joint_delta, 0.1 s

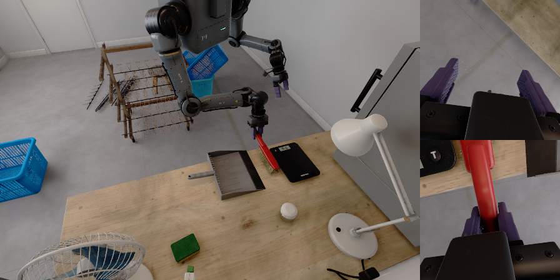R joints 15 5 -61 87 56 -93 39, 409 -22 52, 19 -13 -97, -56 -83 0, 26. L joints -28 29 16 121 -58 -53 65, 348 369 103, 43 0 -90, 0 -100 0, 94. Torso joints 644. Base. Camera 723 -775 851, -44 52 -73, 76 65 0

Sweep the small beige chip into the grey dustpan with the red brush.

R453612483626530486498474 L500501501500499500501500 B500500500
